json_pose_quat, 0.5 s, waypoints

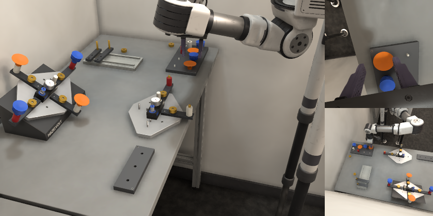R 566 -184 948, 0 0 -100, 100 7 0, 52. Base. Camera 289 1085 1573, 25 -79 -56, -96 -29 -1
{"arm": {"position": [0.566, -0.184, 0.948], "rotation": [0.002, -0.681, -0.732, 0.000], "gripper": 0.052}, "base": [0.000, 0.000, 0.000]}

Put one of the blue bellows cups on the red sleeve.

{"arm": {"position": [0.577, -0.267, 0.937], "rotation": [-0.001, -0.681, -0.732, 0.002]}}
